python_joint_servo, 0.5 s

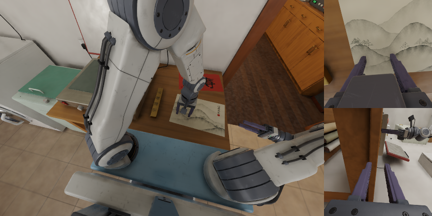R joints 61 81 74 44 109 -73, 567 -374 779, 21 98 0, 0 0 100, 30. L joints -40 26 126 0 28 35, 546 -37 804, 0 0 -100, -8 -100 0, 56. Torso joints 608. Camera 228 15 1335, 52 12 -84, 22 -98 0
right.servo_j([1.066, 1.406, 1.292, 0.768, 1.904, -1.269])
right.gripper.move(0.030)
left.servo_j([-0.695, 0.455, 2.194, 0.004, 0.489, 0.610])
left.gripper.move(0.056)
torso.move(0.608)

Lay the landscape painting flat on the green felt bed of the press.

right.servo_j([1.065, 1.405, 1.293, 0.767, 1.903, -1.269])
left.servo_j([-0.695, 0.480, 2.197, 0.005, 0.461, 0.609])
